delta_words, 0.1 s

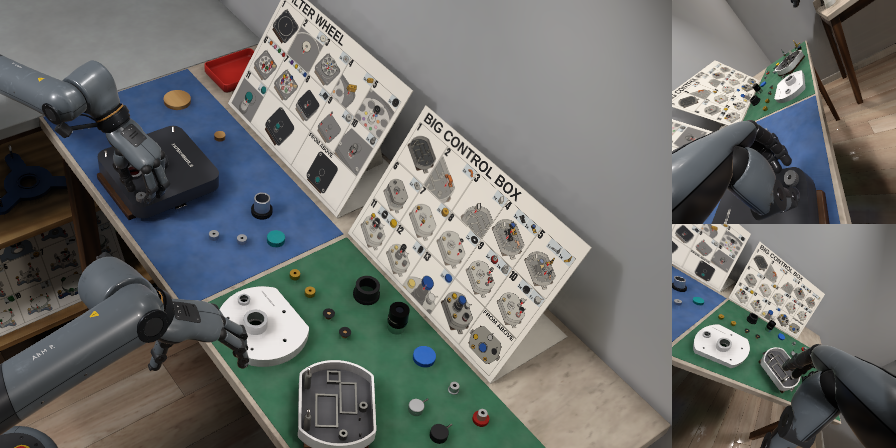R -115 1107 811, 0 100 0, 94 0 35, 96, tips 17 -13 122, 29 106 123, 6 107 125, -18 107 121. L -274 1245 1287, 1 100 -1, -88 1 47, 28, tips 17 -25 123, 26 -69 124, 6 -70 124, -13 -40 66. Base. Camera 2180, 6 71 70, 100 -8 0

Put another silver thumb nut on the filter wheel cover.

R right 0 L right 6 up 16 near 2 tipaway 0 open 1t500501500i500500500m500500500r500500499
